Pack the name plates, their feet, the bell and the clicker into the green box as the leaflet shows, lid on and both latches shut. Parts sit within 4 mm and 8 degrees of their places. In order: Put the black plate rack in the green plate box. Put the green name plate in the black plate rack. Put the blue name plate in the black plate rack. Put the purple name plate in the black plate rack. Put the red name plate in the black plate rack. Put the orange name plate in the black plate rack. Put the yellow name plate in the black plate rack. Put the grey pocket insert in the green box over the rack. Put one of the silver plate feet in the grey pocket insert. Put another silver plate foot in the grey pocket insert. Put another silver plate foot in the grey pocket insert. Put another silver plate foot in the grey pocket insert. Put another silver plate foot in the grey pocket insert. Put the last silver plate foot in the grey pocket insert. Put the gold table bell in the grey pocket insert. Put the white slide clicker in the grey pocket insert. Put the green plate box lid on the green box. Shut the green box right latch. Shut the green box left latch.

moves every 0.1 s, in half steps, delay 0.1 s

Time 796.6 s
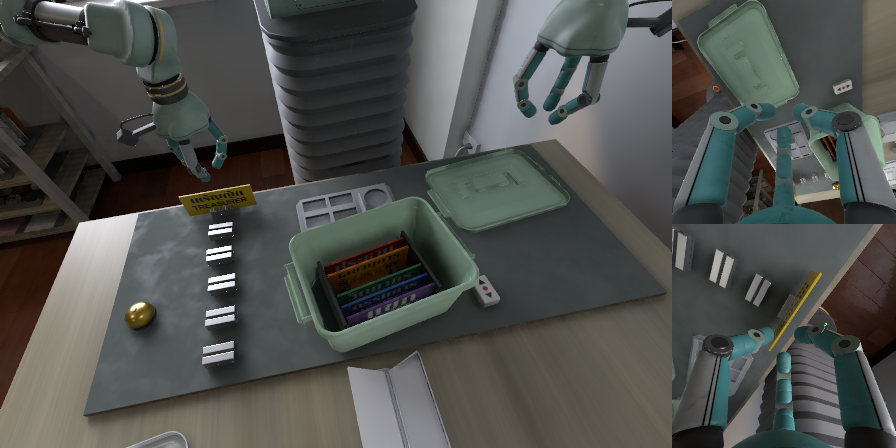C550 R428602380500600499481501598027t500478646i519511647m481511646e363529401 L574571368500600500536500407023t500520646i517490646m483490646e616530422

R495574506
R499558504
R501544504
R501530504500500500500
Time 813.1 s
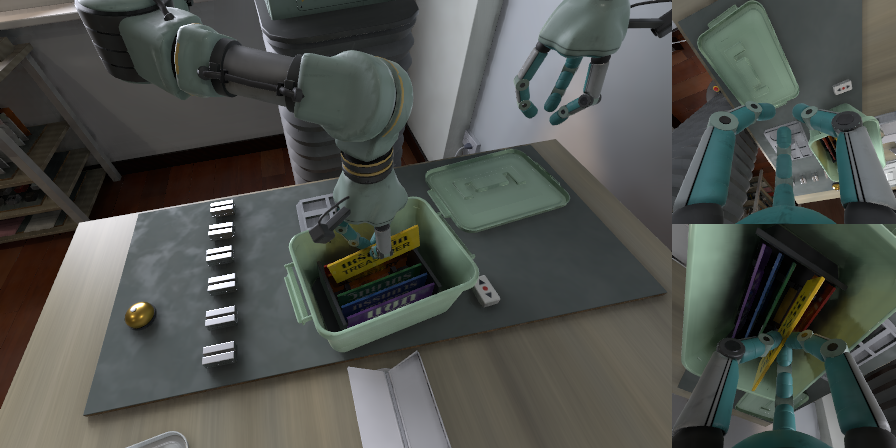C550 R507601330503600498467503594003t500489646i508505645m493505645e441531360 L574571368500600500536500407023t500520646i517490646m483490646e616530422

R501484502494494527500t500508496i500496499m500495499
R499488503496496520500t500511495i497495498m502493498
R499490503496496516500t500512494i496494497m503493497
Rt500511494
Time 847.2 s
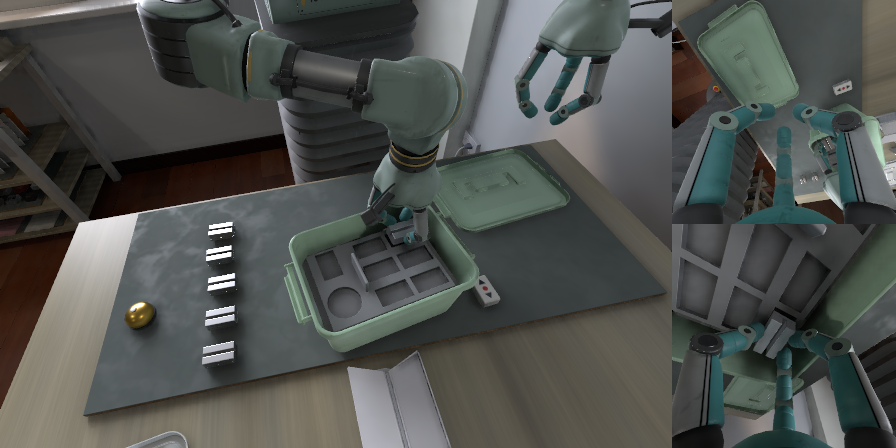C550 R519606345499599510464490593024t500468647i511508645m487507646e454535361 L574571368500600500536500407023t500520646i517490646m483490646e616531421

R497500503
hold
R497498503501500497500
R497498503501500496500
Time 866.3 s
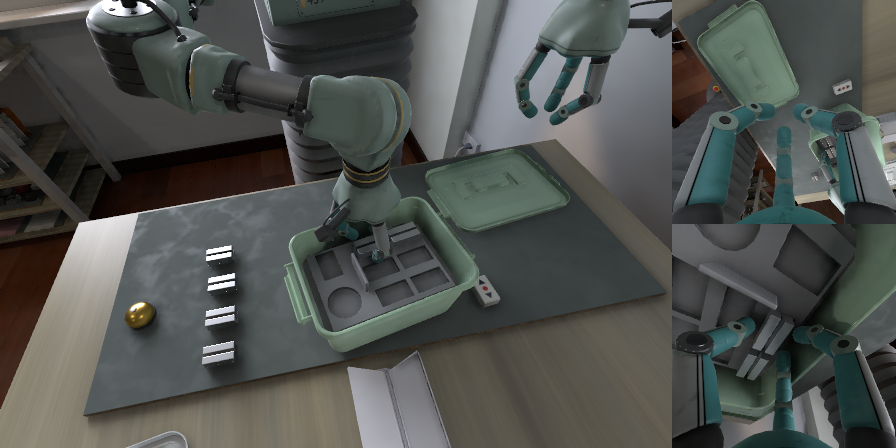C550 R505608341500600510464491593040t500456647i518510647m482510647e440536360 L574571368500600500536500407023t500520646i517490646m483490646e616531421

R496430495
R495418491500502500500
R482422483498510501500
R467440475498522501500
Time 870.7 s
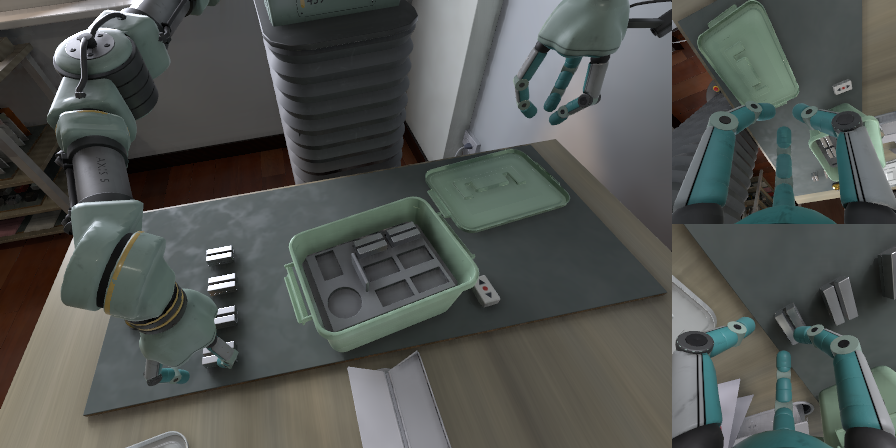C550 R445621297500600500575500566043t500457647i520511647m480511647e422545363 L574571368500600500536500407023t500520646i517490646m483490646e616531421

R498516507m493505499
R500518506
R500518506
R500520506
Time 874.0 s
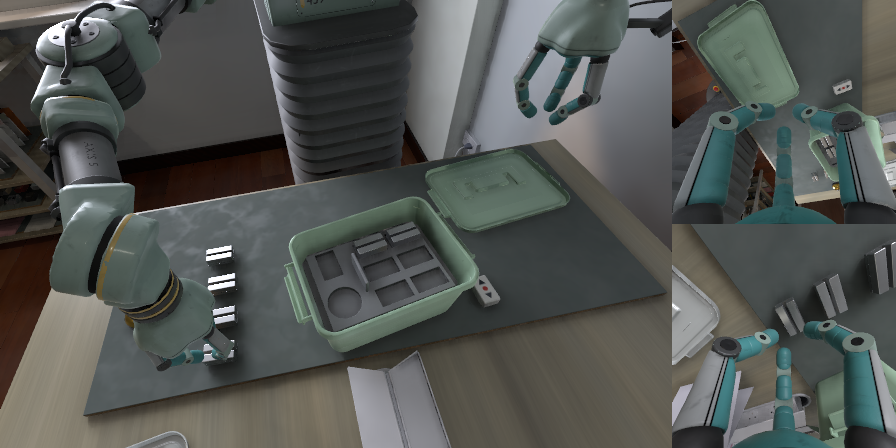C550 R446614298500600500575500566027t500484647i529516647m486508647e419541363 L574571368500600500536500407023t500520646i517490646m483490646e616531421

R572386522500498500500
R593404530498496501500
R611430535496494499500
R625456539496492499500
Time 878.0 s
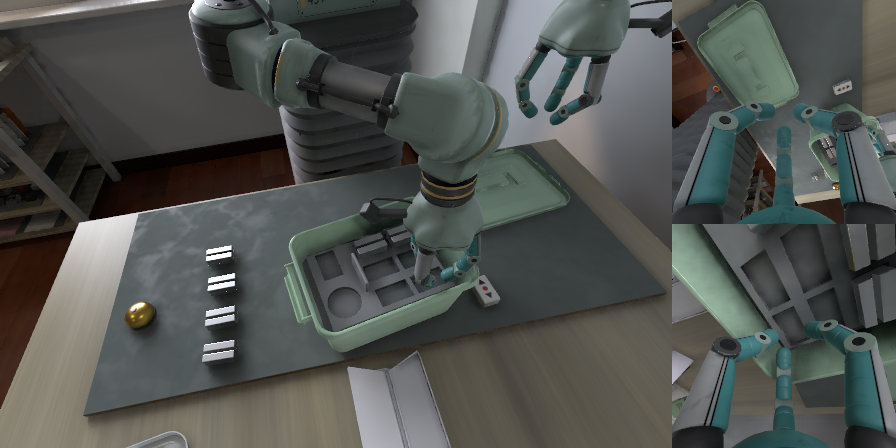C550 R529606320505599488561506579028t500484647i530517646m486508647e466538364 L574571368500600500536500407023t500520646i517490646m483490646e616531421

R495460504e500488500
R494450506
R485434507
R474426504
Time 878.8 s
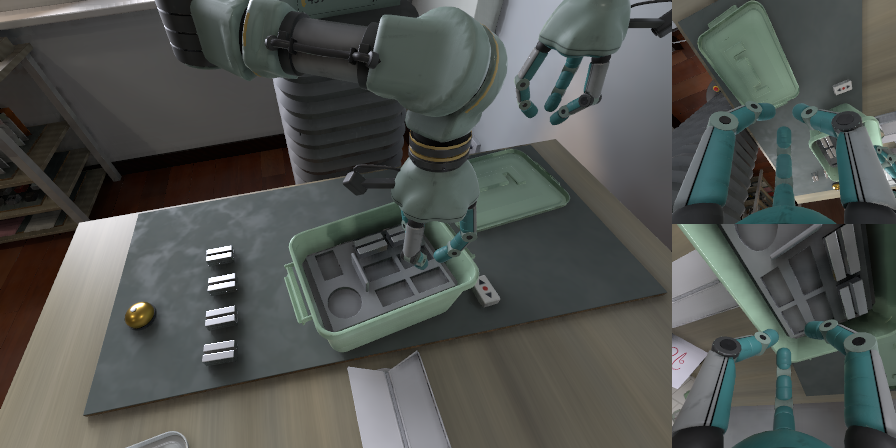C550 R523592319505599489562506578028t500484647i530517646m486508647e458530362 L574571368500600500536500407023t500520646i517490646m483490646e616531421

R365504469507514502500
R365504470507512502500
R365504469507512502500
R364506467507512502500
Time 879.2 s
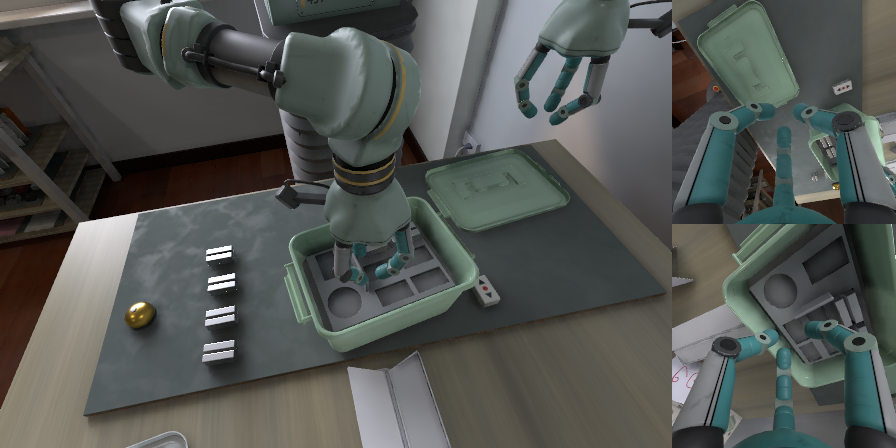C550 R502592314503600492568504573028t500484647i530517646m486508647e443529360 L574571368500600500536500407023t500520646i517490646m483490646e616531421

R366506466507512502500
R366506466507514502500
R367506468505514503500
R365508469505514503500
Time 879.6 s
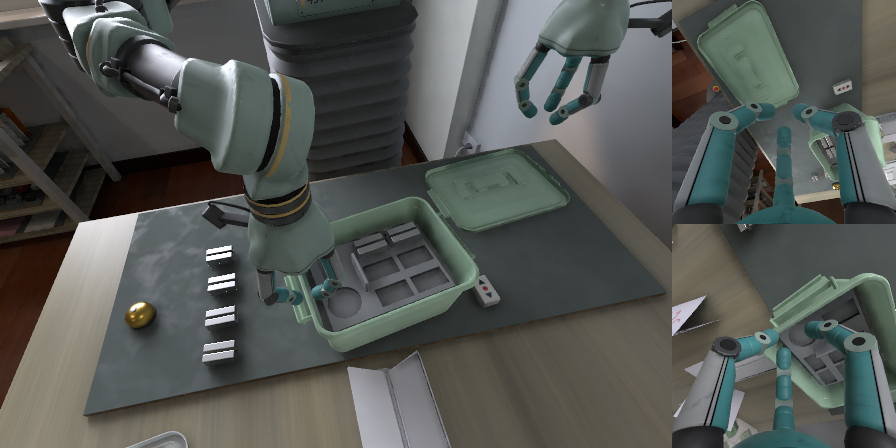C550 R481593308501600496573502569028t500484647i530517646m486508647e430530360 L574571368500600500536500407023t500520646i517490646m483490646e616531421

R365518470505512503500
R370532471505510503500
R383552473
R399570477503504501500
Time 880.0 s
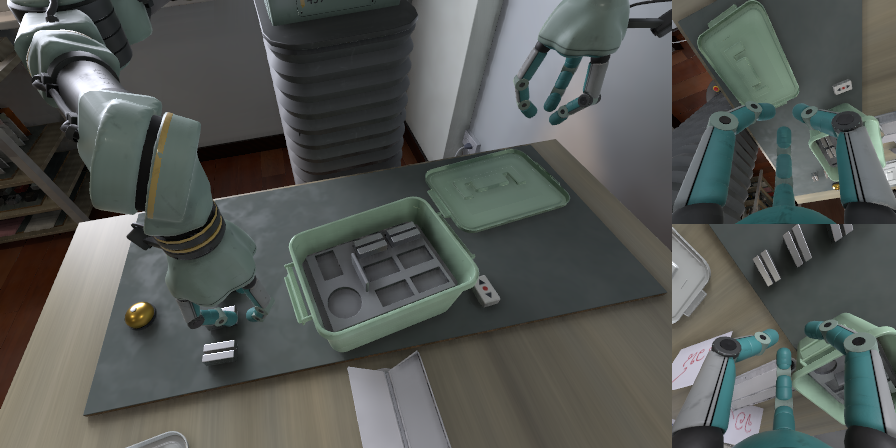C550 R460596302500600499577501563028t500484647i530517646m486508647e421531362 L574571368500600500536500407023t500520646i517490646m483490646e616531421

R419580483
R443580491
R465574496
R482568501
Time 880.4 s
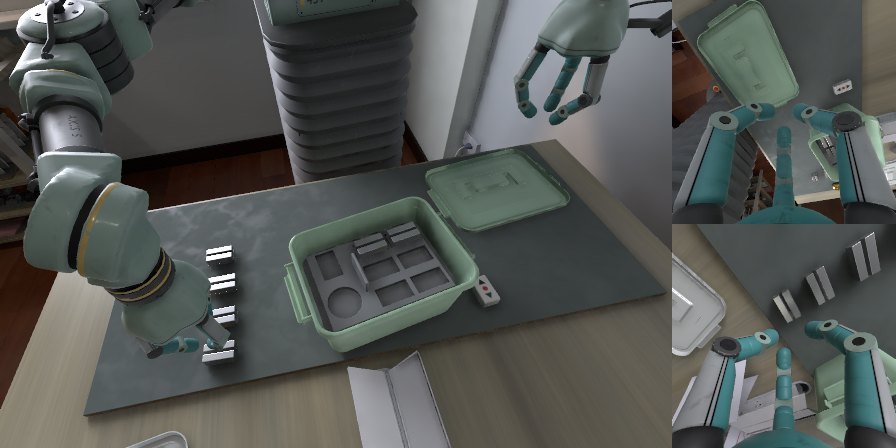C550 R446608298500600500578500562028t500484647i530517646m486508647e419538363 L574571368500600500536500407023t500520646i517490646m483490646e616531421

R493556504
R497544505
R499526504
hold
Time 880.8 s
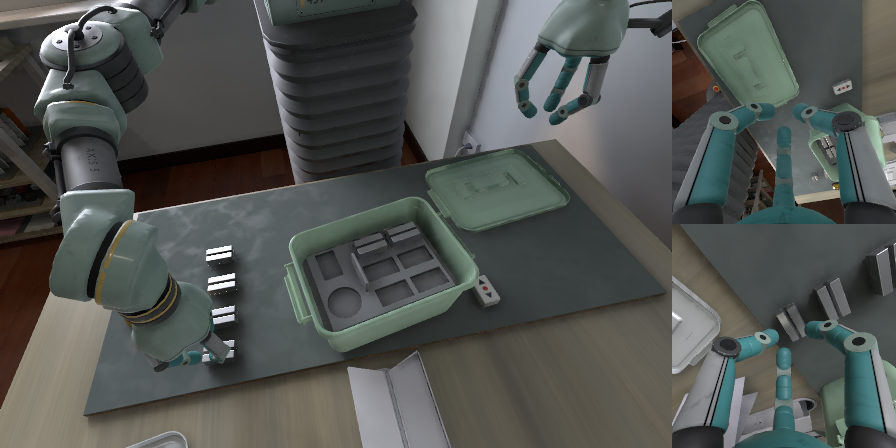C550 R444618298500600500578500562028t500484647i530517646m486508647e420544363 L574571368500600500536500407023t500520646i517490646m483490646e616531421

hold
hold
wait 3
R504496505
hold
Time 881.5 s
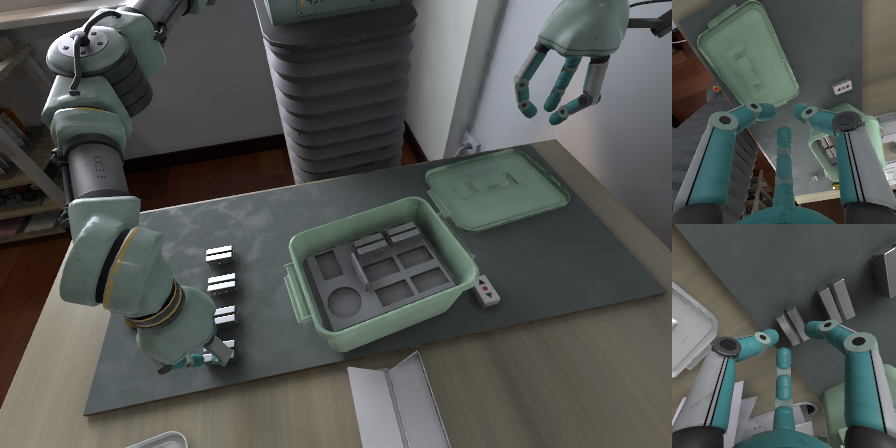C550 R444620298499600500578500562028t500484647i530517646m486508647e421545363 L574571368500600500536500407023t500520646i517490646m483490646e616531421

hold
hold
hold
R499502504t500487500i495497500m489506500
R499508504t500479500i502501500m482511500
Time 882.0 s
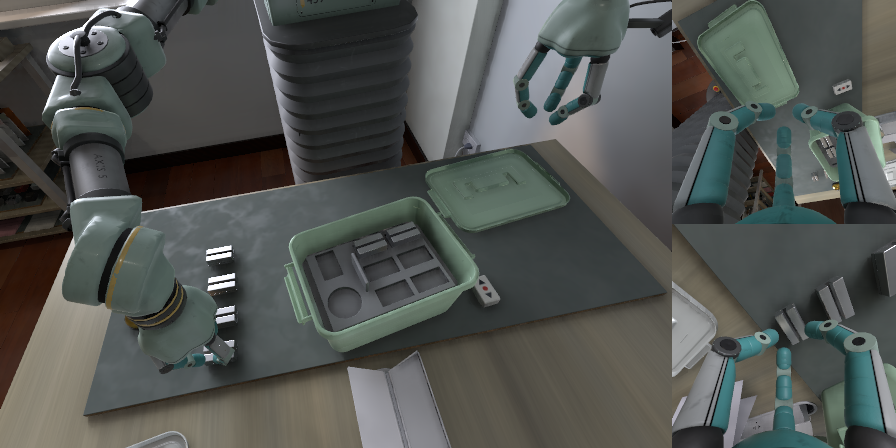C550 R444620298499600500578500562028t500484647i530517646m486508647e421545363 L574571368500600500536500407023t500520646i517490646m483490646e616531421

R499512504499500498500t500478500i506503500m480512500
R499514504i507504500
R500514506
R500516506
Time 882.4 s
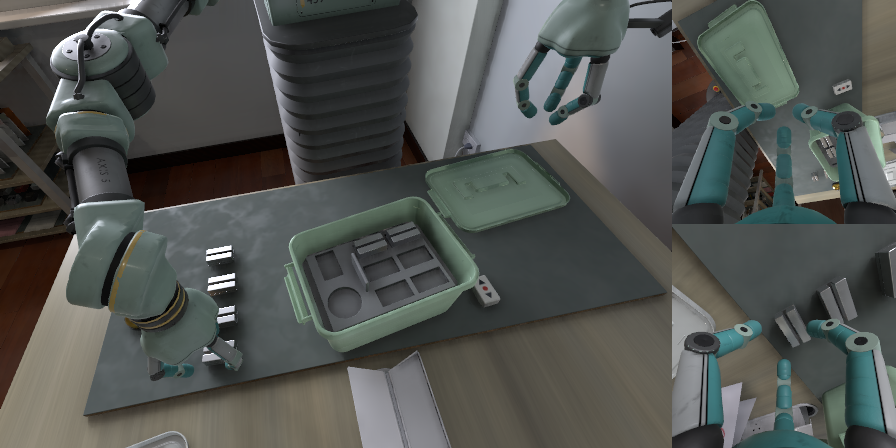C550 R444622298500600500578500562059t500462647i533519647m468519647e421546363 L574571368500600500536500407023t500520646i517490646m483490646e616531421

R500518506
R502518506
R502518506
R501516504
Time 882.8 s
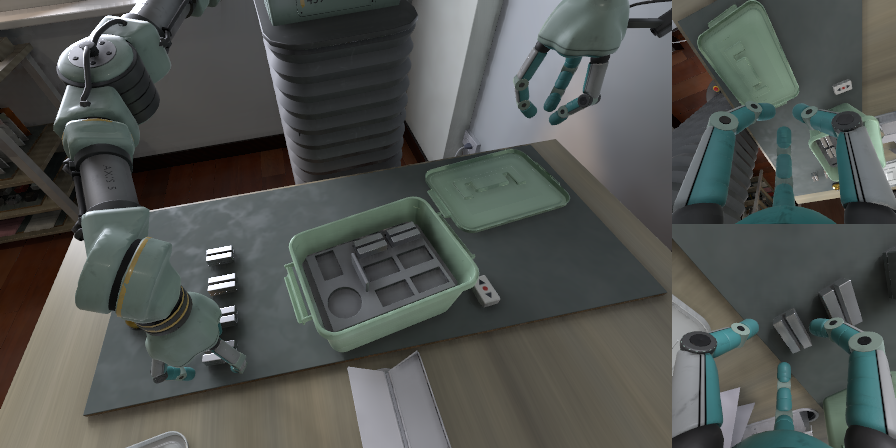C550 R444625298500600500578500562064t500460647i534520647m465520647e422548363 L574571368500600500536500407023t500520646i517490646m483490646e616531421

R499512504
hold
hold
hold
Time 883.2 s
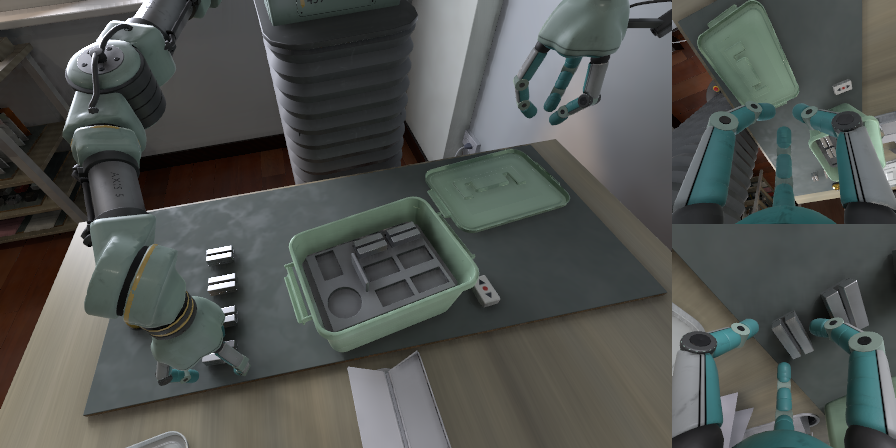C550 R445628298500600500578500562064t500460647i534520647m465520647e423550363 L574571368500600500536500407023t500520646i517490646m483490646e616531421

hold
Rt500510501i492495500m507496501
Rt500509502m505497502
Rt500509502i492495500m506497502
Rt500512500i495497500m507496501
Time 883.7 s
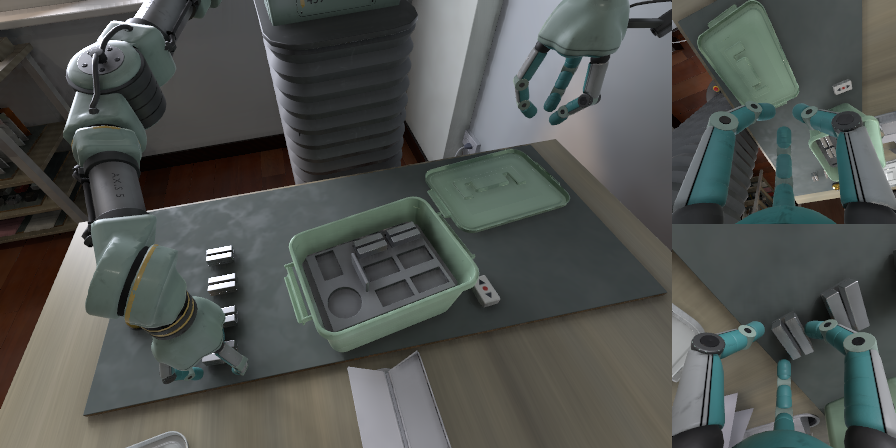C550 R445628298500600500578500562051t500468648i529516647m469518648e423550364 L574571368500600500536500407023t500520646i517490646m483490646e616531421

Rt500513499m508495500
Rt500513498m509495499
Rt500514497i497499500m509494499
Rt500516495i496498499m510495498
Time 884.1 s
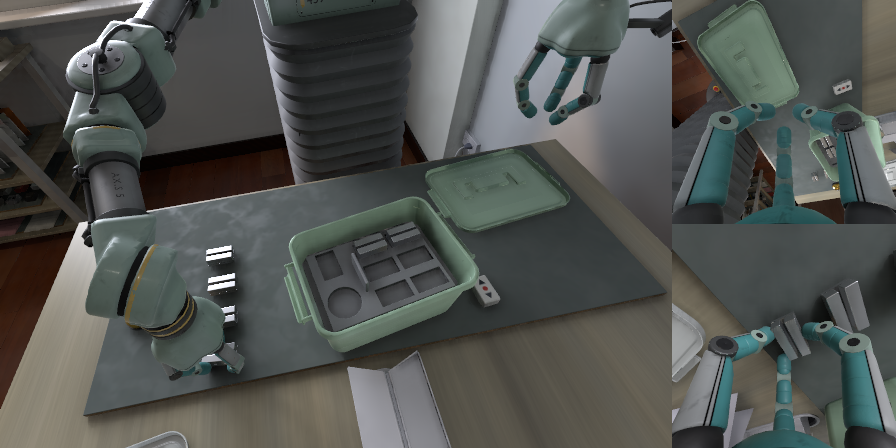C550 R445628298500600500578500562034t500481648i526515647m477513649e423550364 L574571368500600500536500407023t500520646i517490646m483490646e616531421

Rt500516494i494497499m510495498
Rt500513494i492493497m510495497
Rt500508495i490489496m504498499
Rt500502497i491486496
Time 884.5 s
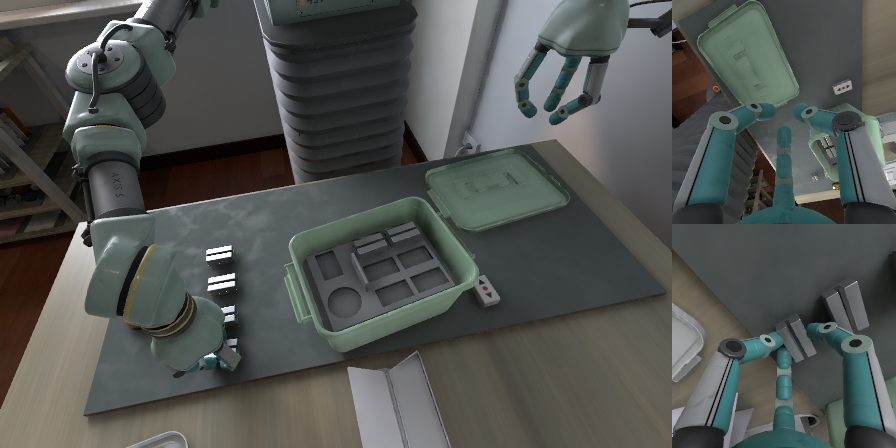C550 R444628298500600500578500562022t500491645i528520648m488507647e423550364 L574571368500600500536500407023t500520646i517490646m483490646e616531421

hold
hold
R499486504
R497474505
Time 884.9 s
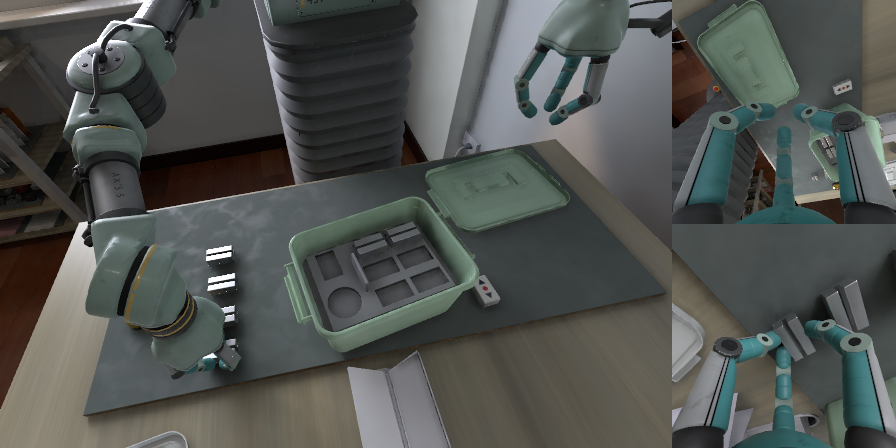C550 R445628298500600500578500562023t500488645i529516648m488506646e423550364 L574571368500600500536500407023t500520646i517490646m483490646e616531421

R497454503
R499438504
R506422506
R515412508
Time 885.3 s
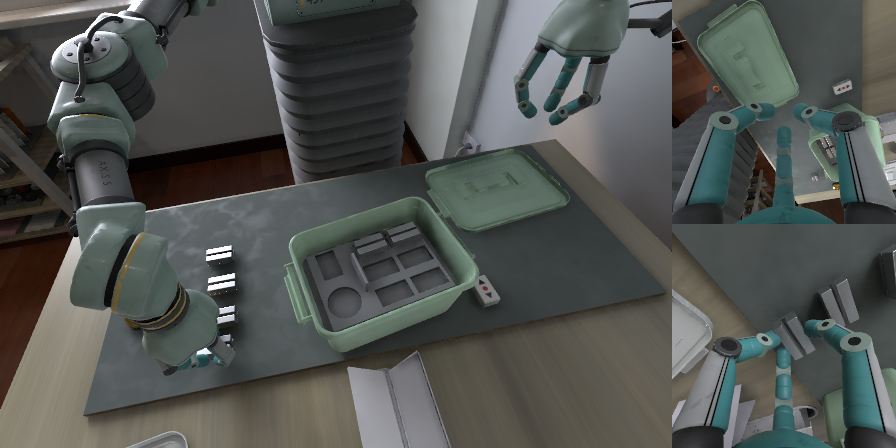C550 R444621298500600500578500562024t500487645i529515648m488506647e421547363 L574571368500600500536500407023t500520646i517490646m483490646e616531421

R526400511
R538392513
R558386518
R575390521500498500500
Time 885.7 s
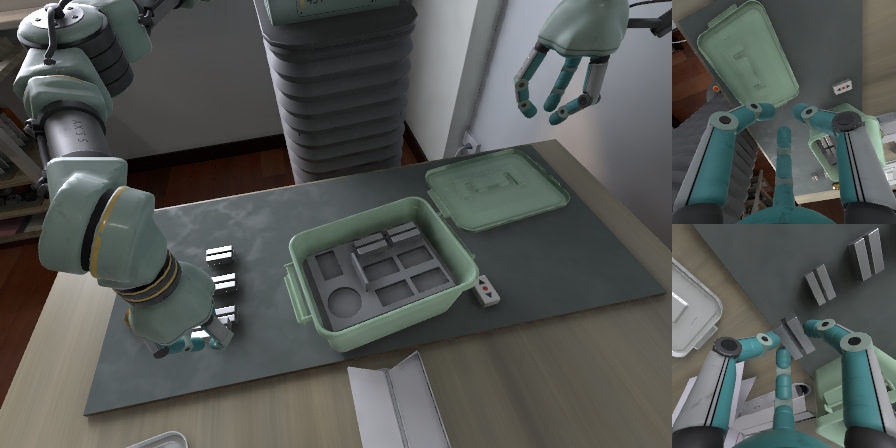C550 R449606299500600499578500562024t500487645i529515648m488506647e418538363 L574571368500600500536500407023t500520646i517490646m483490646e616531421

R598410526499494498500
R617436533499490498500
R631460537499488498500
R638476539499486498500
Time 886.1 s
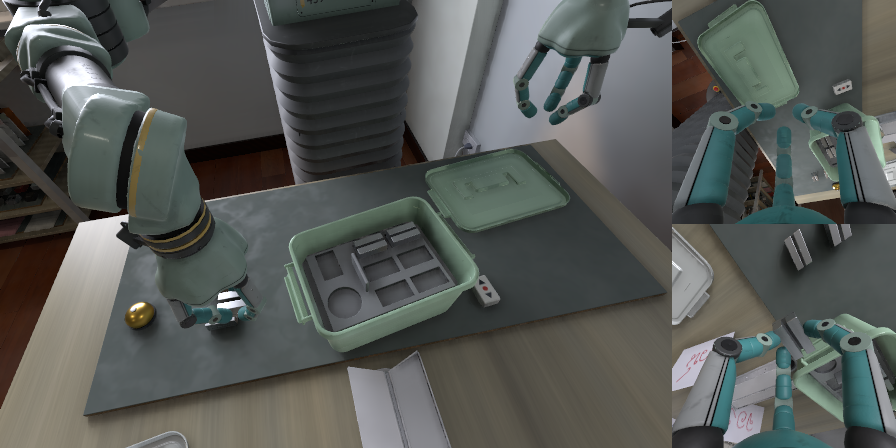C550 R464593303501600499576500565023t500487645i529515648m488506647e421529362 L574571368500600500536500407023t500520646i517490646m483490646e616531421

R640486538499486498500
R642490538499486498500
R640490538497486497500
R640488538497486497500
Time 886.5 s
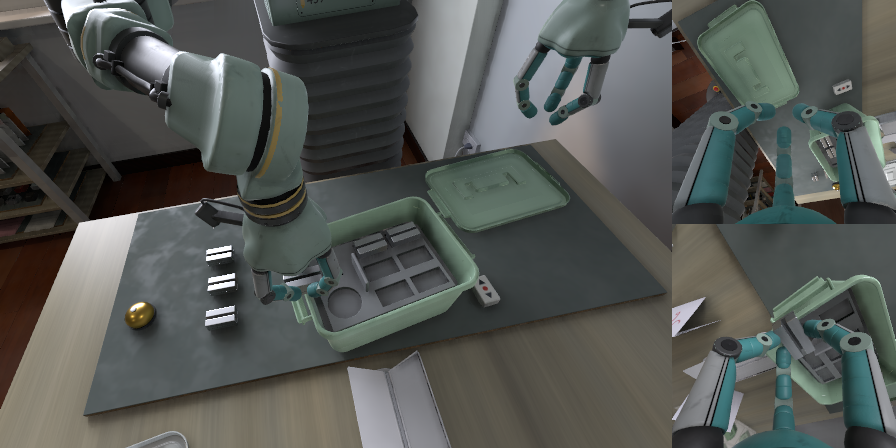C550 R486591309502600499571500570023t500487645i529515648m488506647e433528360 L574571368500600500536500407023t500520646i517490646m483490646e616531421

R636488540497486497500
R635488538499486498500
R631488537499488498500
R626490534497488499500
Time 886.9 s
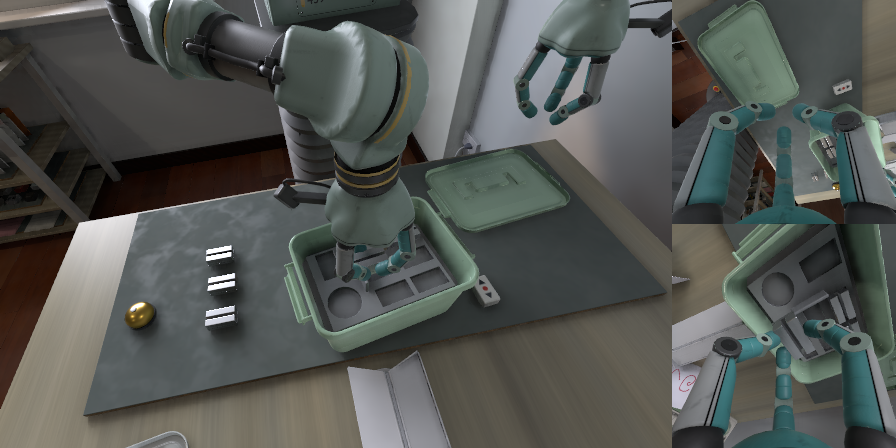C550 R508590315503600498566500575023t500487645i529515648m488506647e448527360 L574571368500600500536500407023t500520646i517490646m483490646e616531421

R607502528497490497500
R586518521497490497500
R553540515
R528556510
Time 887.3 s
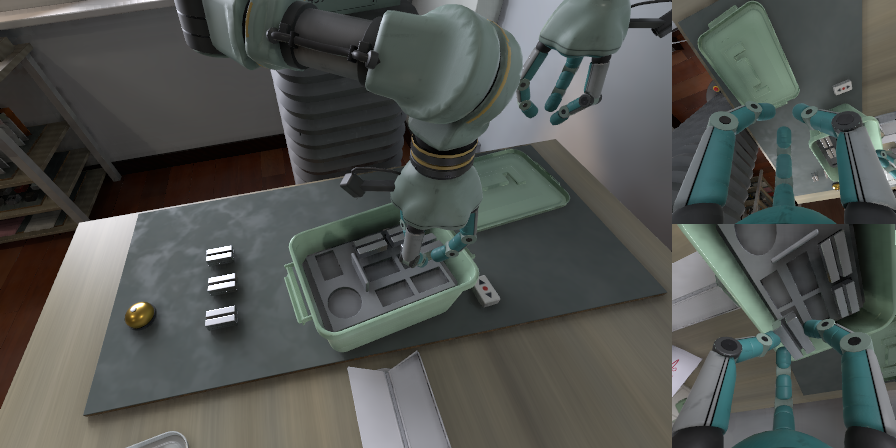C550 R525591319504600497561500579023t500487645i529515648m488506647e465528364 L574571368500600500536500407023t500520646i517490646m483490646e616531421

R510558505
R503552503
R501540504
R501534504
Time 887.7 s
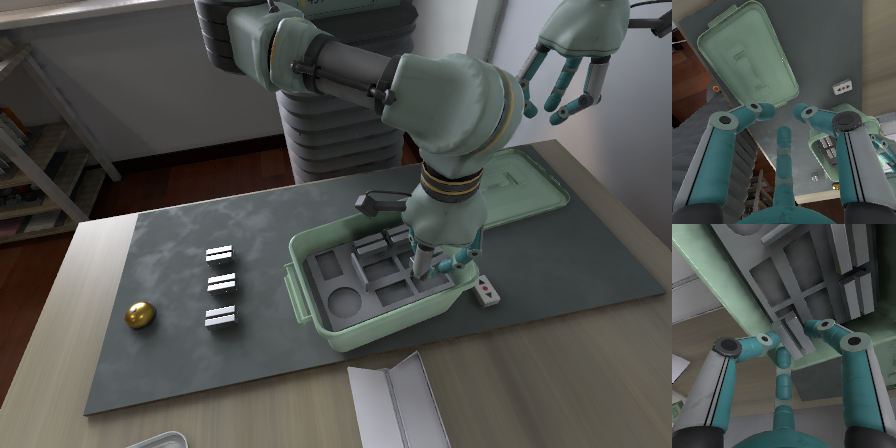C550 R528600320504600497560500580023t500487645i529515648m488506647e469534365 L574571368500600500536500407023t500520646i517490646m483490646e616531421

R499528503
R496524501
hold
hold
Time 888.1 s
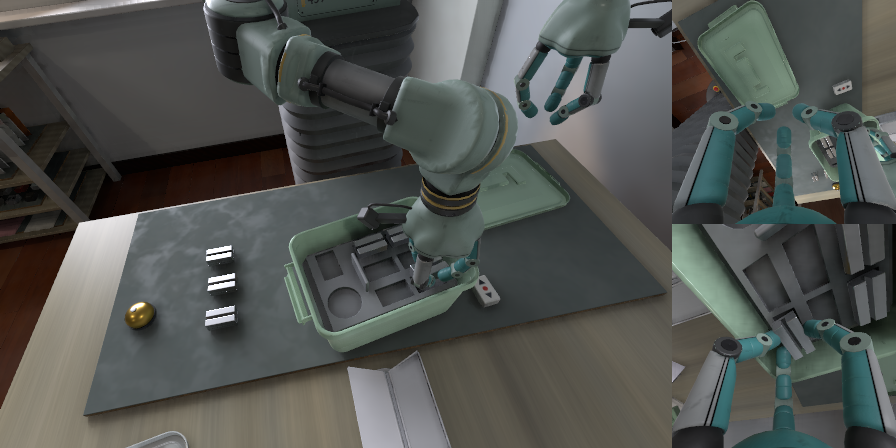C550 R528605320504600497560500580023t500487645i529515648m488506647e471537366 L574571368500600500536500407023t500520646i517490646m483490646e616531421

R497500503
hold
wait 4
R493496504
hold
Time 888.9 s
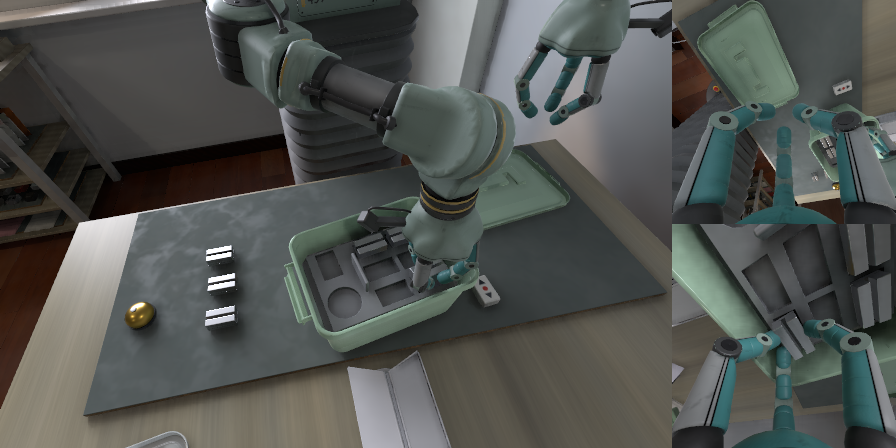C550 R528606319505600497560500580023t500487645i529515648m488506647e471538366 L574571368500600500536500407023t500520646i517490646m483490646e616531421

R492496502
hold
hold
hold
R497498505
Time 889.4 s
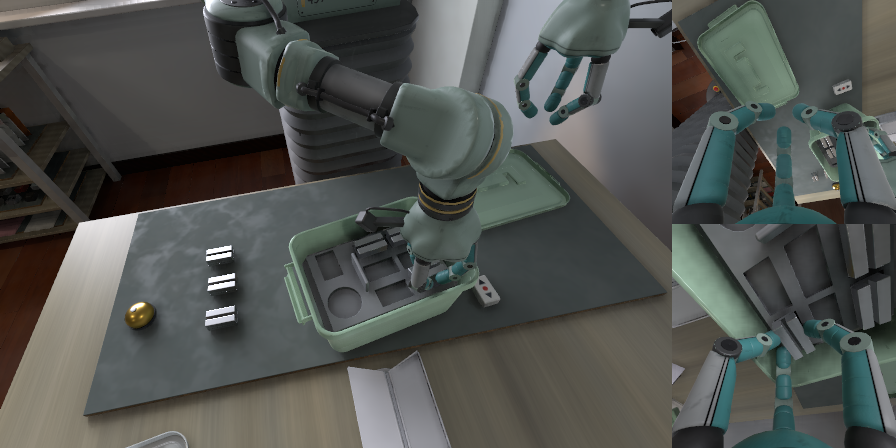C550 R528606319505600497560500580023t500487645i529515648m488506647e470538366 L574571368500600500536500407023t500520646i517490646m483490646e616531421

R499500504500502500500
hold
R499500504500504500500
hold
R499498504499504498500
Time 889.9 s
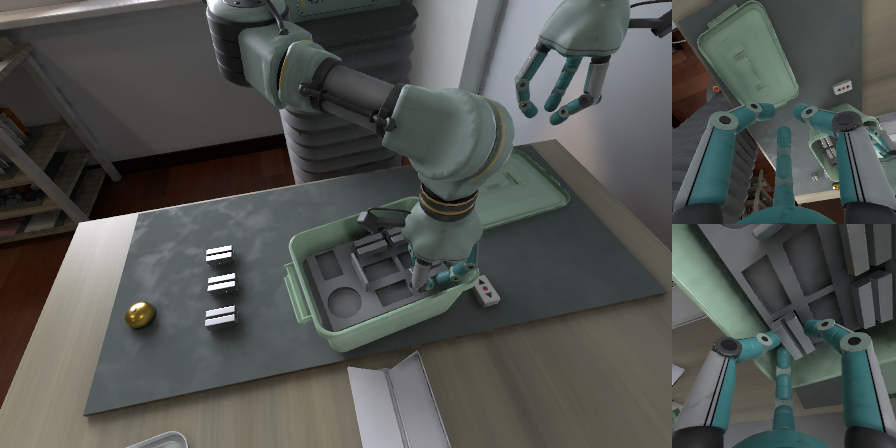C550 R528606319504600497562500579023t500487645i529515648m488506647e471538366 L574571368500600500536500407023t500520646i517490646m483490646e616531421

R499498504
R499500504
R499500503499502498500
R499502503
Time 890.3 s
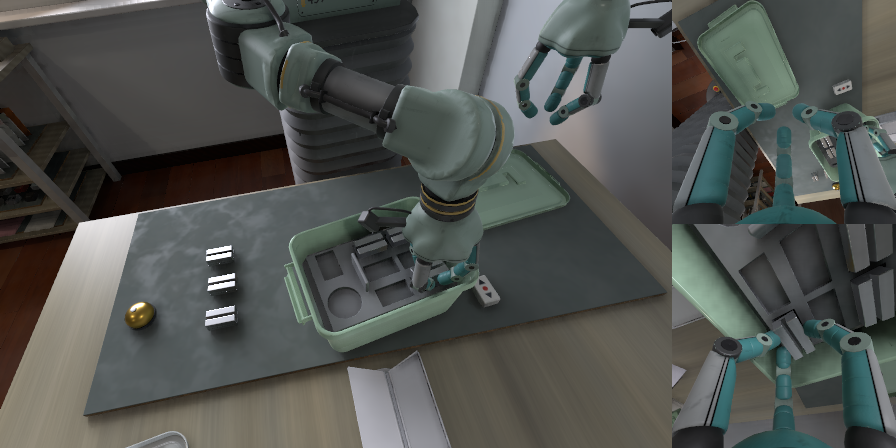C550 R529607319505600497563499578023t500487645i529515648m488506647e471538366 L574571368500600500536500407023t500520646i517490646m483490646e616531421

R499500503499504498500
R499500504
R499500504499504498500
hold
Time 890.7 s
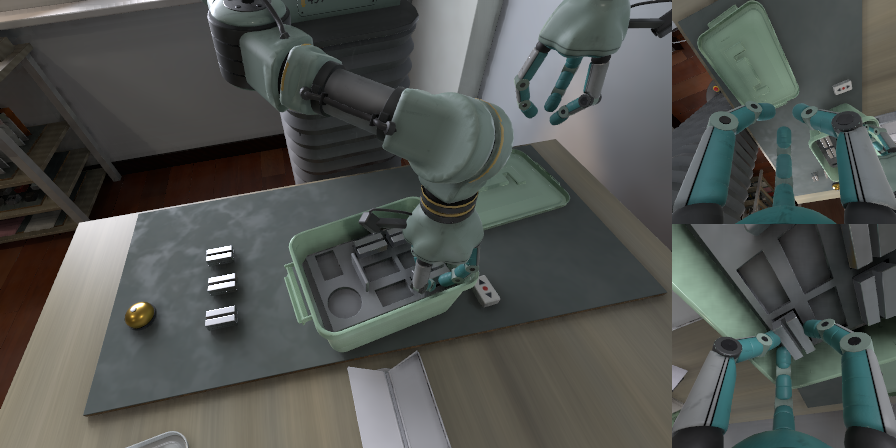C550 R529607319506600496564499577023t500487645i529515648m488506647e471539366 L574571368500600500536500407023t500520646i517490646m483490646e616531421

R497502505
R497504503
R497506503
R497506503
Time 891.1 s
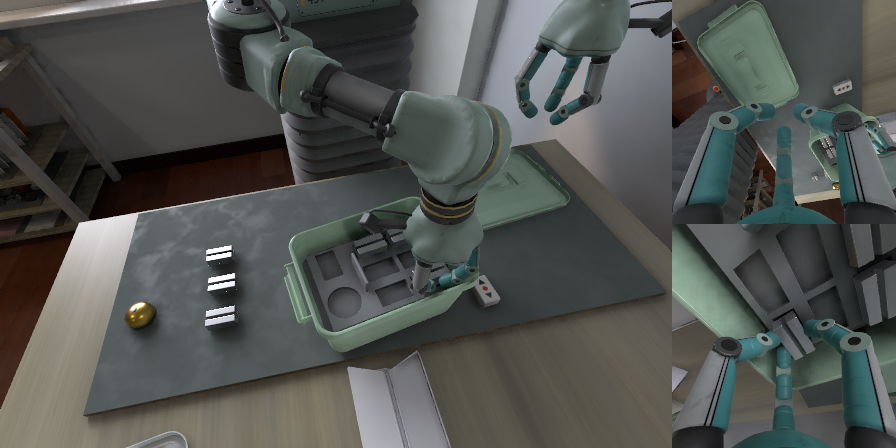C550 R529608319506600496565499576023t500487645i529515648m488506647e471540366 L574571368500600500536500407023t500520646i517490646m483490646e616531421

hold
hold
hold
Rt500493500i509505500m494504500
Rt500491499m494503499
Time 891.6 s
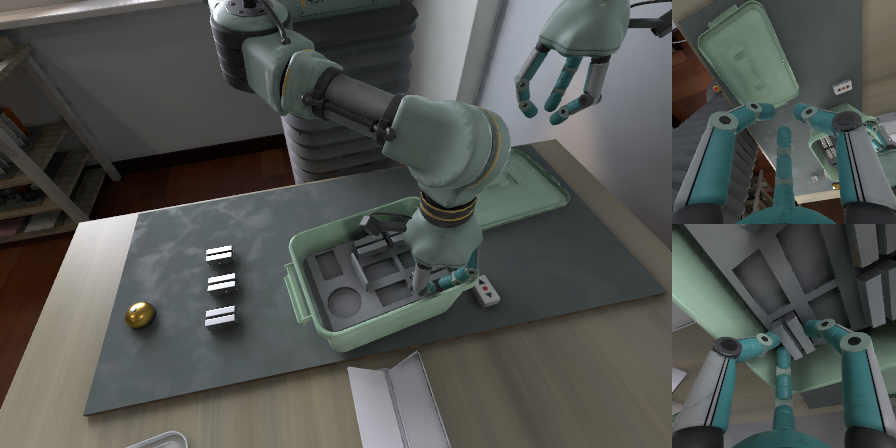C550 R529609319506600496565499576023t500487645i529515648m488506647e471540366 L574571368500600500536500407023t500520646i517490646m483490646e616531421

Rt500493498i510506500m494503499
Rt500493499i508505500m495502500
Rt500500501i502501500m494503502
Rt500502501i499500500m493503503
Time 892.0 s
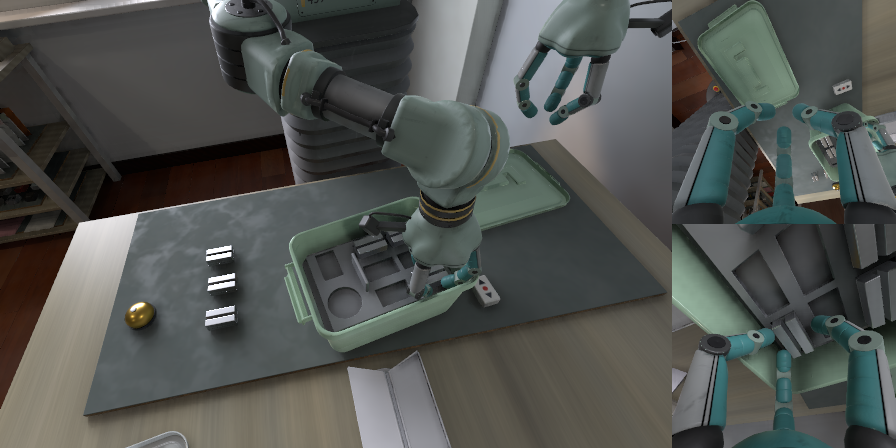C550 R529609319506600496565499576039t500479643i539520648m484509645e471540366 L574571368500600500536500407023t500520646i517490646m483490646e616531421

Rt500504501i498499500m494502503
Ri498499500m495501503
Rt500502500m497499502
Rt500503500m498498501
Rt500504500m500497500
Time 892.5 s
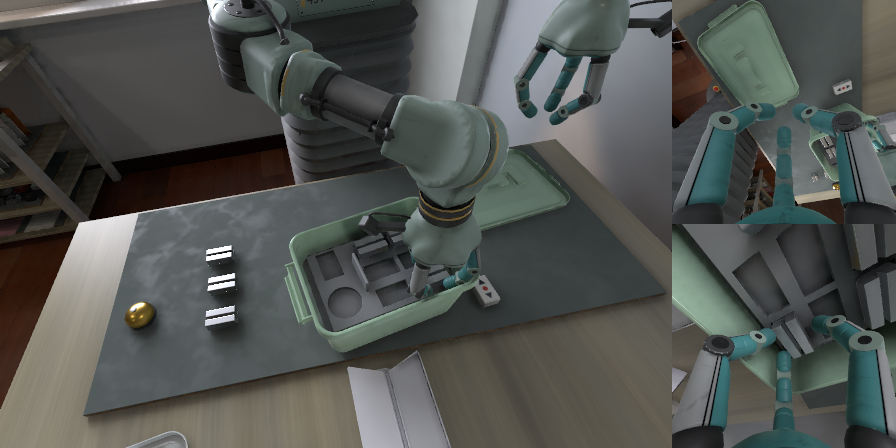C550 R529609319506600496564499576040t500481645i538520648m481510648e471540366 L574571368500600500536500407023t500520646i517490646m483490646e616531421

Rt500505500m501496498
R497498503m502496497
Rt500501499m501498497
Rt500498499
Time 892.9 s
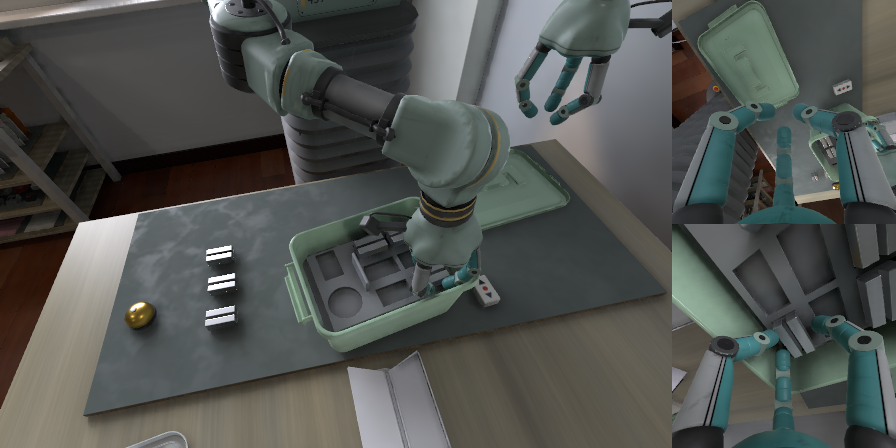C550 R529609319506600496564499577034t500485645i538520648m484507646e471540366 L574571368500600500536500407023t500520646i517490646m483490646e616531421

R497492503t500495499i499499500m497503500
R497484503t500493499m495505502
R497470503t500493500m494507504
R495456504t500499501
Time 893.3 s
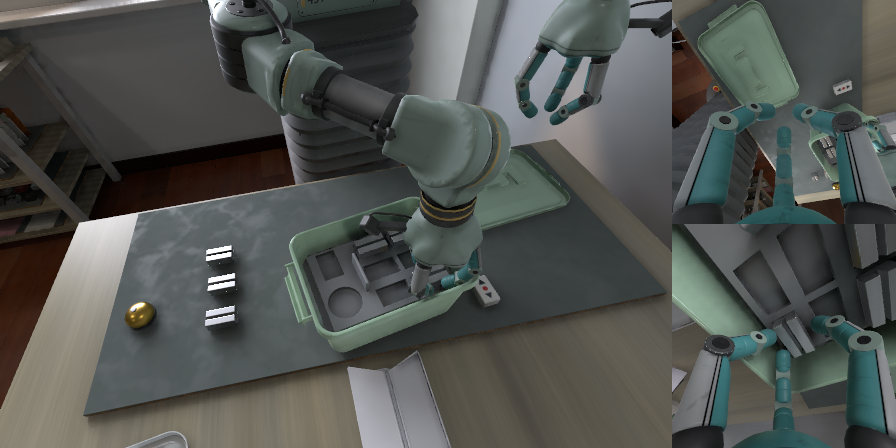C550 R529609319506600496565499576037t500481644i538519648m484509645e471540366 L574571368500600500536500407023t500520646i517490646m483490646e616531421

R493440504t500503501m497503503
R489420505t500503501i500501499m501499500e487464493
R473416506500502500500t500501501m502497499
R447426504500504500500i500502499m503497498
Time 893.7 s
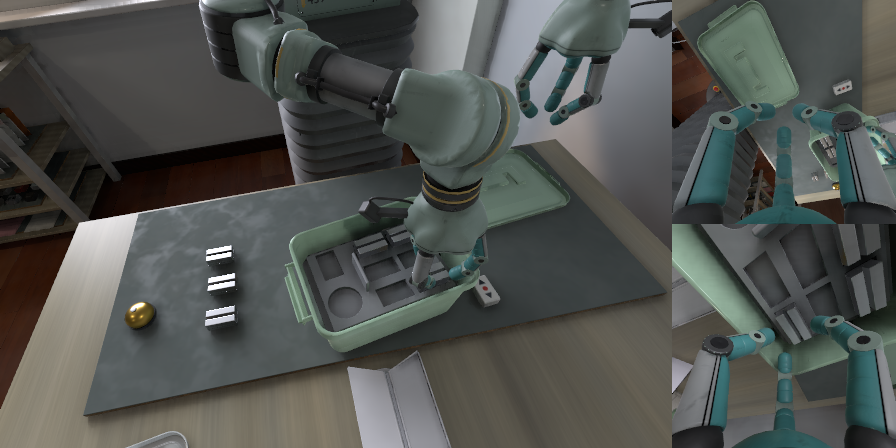C550 R529601319506600496565499576041t500480645i537519648m479513649e469535365 L574571368500600500536500407023t500520646i517490646m483490646e616531421

R413448502501506502500t500499501
R387472499503506501500
R368494499503506503500
R359502498503508503500
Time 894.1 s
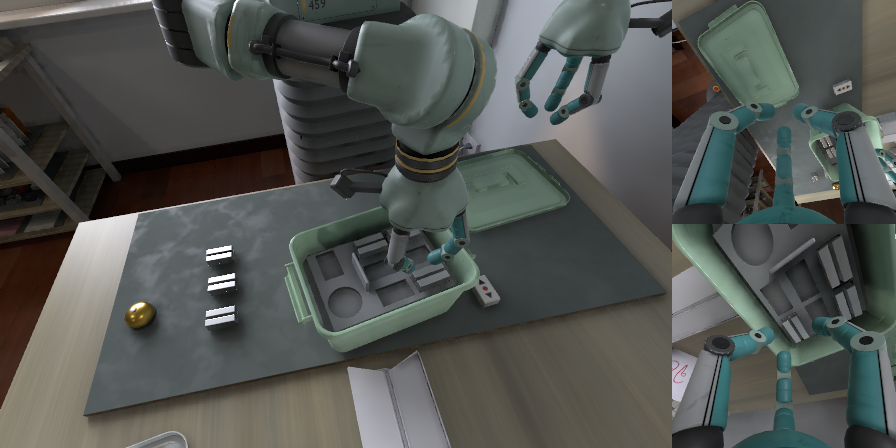C550 R519591319505600496566500575040t500479646i537521647m482511647e457530362 L574571368500600500536500407023t500520646i517490646m483490646e616532421

R356506496503508503500
R354508495503508503500
R354508495503508503500
R355506497503508503500
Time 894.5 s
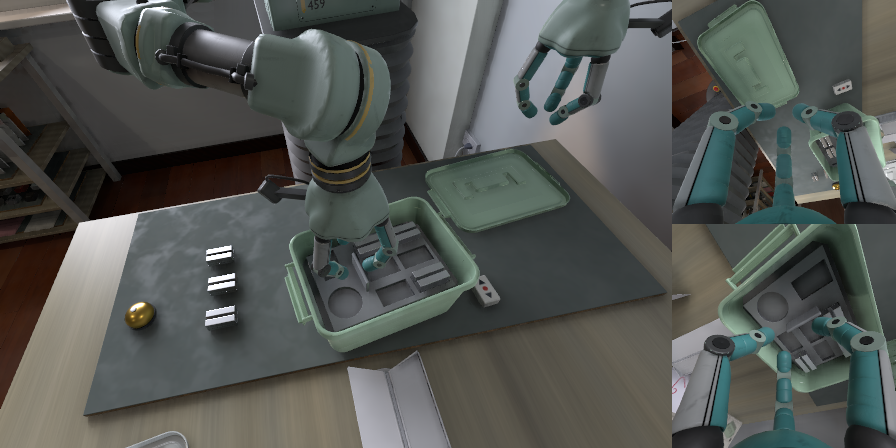C550 R497592318504600497570500572040t500479646i537521647m482510647e436529360 L574571368500600500536500407023t500520646i517490646m483490646e616532421

R355506497504508505500
R356506494504508505500
R359512491503508503500
R362520493503508503500
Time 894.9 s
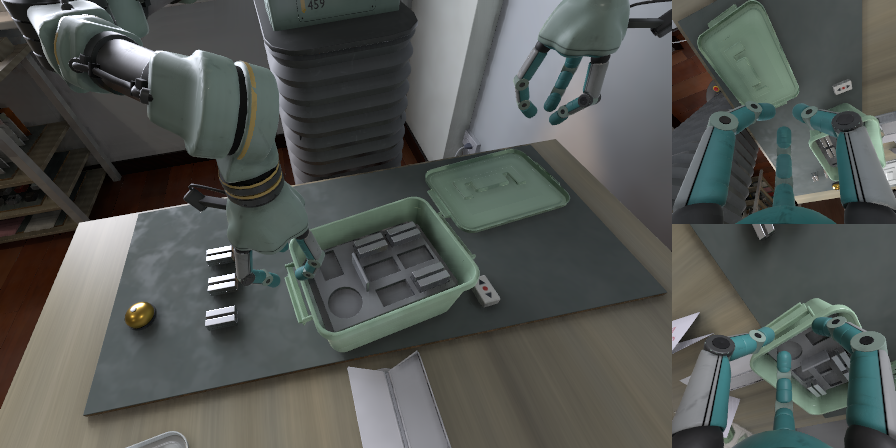C550 R474594316502600498573500569040t500479646i537521647m482510647e419529362 L574571368500600500536500407023t500520646i517490646m483490646e616532421

R369538495503506503500
R380560499
R400576502
R423584501
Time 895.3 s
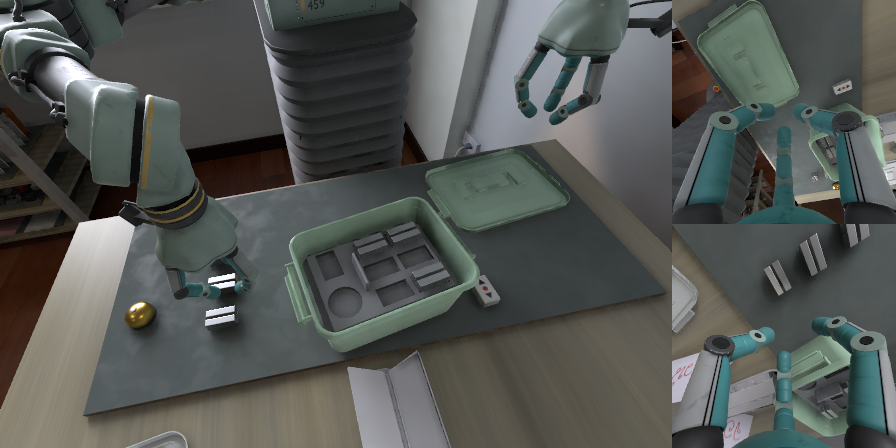C550 R453599314500600500575500566040t500479646i537521647m482510647e405532367 L574571368500600500536500407023t500520646i517490646m483490646e616532421

R448582499
R471576501
R486566502
R497552503
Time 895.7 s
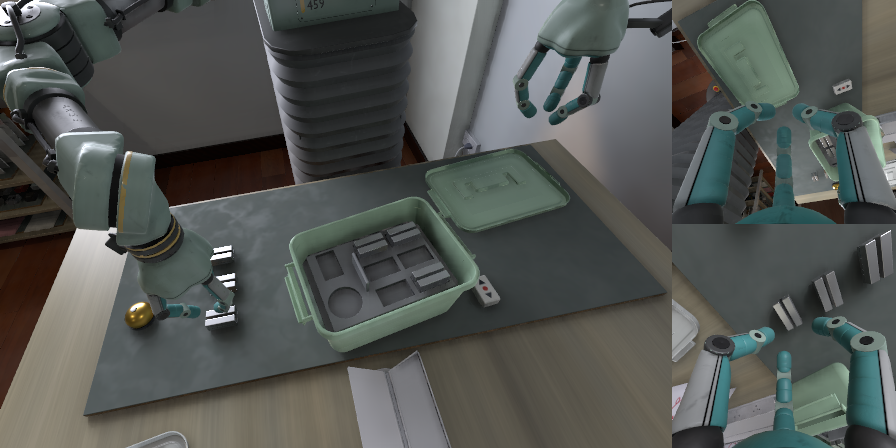C550 R442612314500600500575500566040t500479646i537521647m482510647e400539369 L574571368500600500536500407023t500520646i517490646m483490646e616532421

R499534503
hold
hold
hold
